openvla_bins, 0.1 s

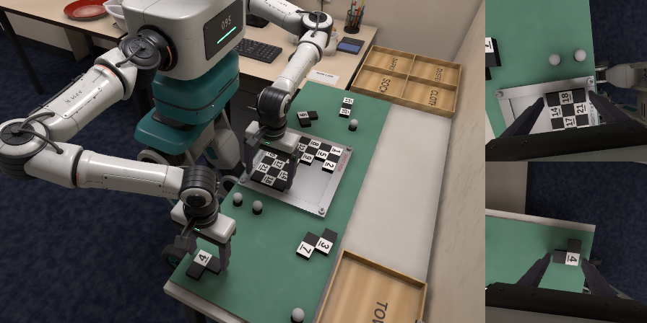R -80 223 815, 0 69 72, -89 -33 32, 77. L 74 42 982, 1 69 73, -89 -33 32, 112. Base. Camera 788, -1 -69 -72

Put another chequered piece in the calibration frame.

128 128 128 128 128 128 154 135 116 127 128 122 121 224 128 128 128
